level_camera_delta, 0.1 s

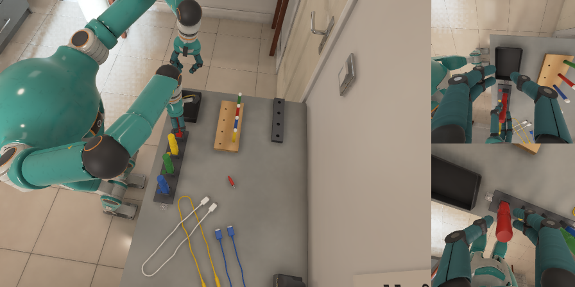R -124 825 519, 0 100 0, 27 0 -96, 33, tips 0 -26 145, 12 24 147, -12 24 147. L -96 753 705, -12 99 2, 98 12 -15, 24, tips 0 21 146, 12 -20 146, -12 -20 146. Base. Camera 948, 1 89 47, 100 -2 0

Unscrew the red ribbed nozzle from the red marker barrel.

R500511500500500500501t500499501i500500500m500500500 L500500500500500500501t500500500i500499501m500499501 B500500500
